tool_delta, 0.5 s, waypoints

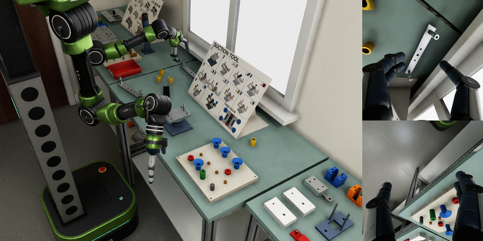R -97 886 831, 0 100 0, 19 0 98, 126, tips 0 -75 146, 12 74 147, -12 74 147. L 5 853 1623, 33 94 13, 57 -31 76, 71, tips 0 44 146, 12 -43 147, -12 -43 147. Base. Camera 970, 0 63 78, 100 1 0

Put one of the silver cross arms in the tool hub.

R500500500 L453510520539513543473t500487499i500511500m500511500 B500500500
